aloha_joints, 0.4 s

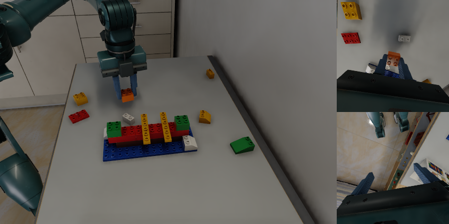R joints 114 17 -68 93 -62 115 -92, 351 -34 285, 0 0 -100, 0 100 0, 110. L joints 66 118 -62 129 102 -88 -8, 233 461 72, 0 0 -100, 37 93 0, 30. Torso joints 252. Base. Camera 691 183 463, -54 52 -66, 68 73 2
[1.154, 2.055, -1.089, 2.246, 1.787, -1.533, -0.142, 0.28, 1.993, 0.290, -1.183, 1.629, -1.089, 2.015, -1.609, 1.00, 0.252, 0.000, 0.000, 0.000]

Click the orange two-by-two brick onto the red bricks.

[1.184, 2.015, -1.019, 2.229, 1.821, -1.624, 0.168, 0.19, 1.985, 0.294, -1.186, 1.641, -1.094, 2.007, -1.607, 1.00, 0.257, 0.000, 0.000, 0.000]
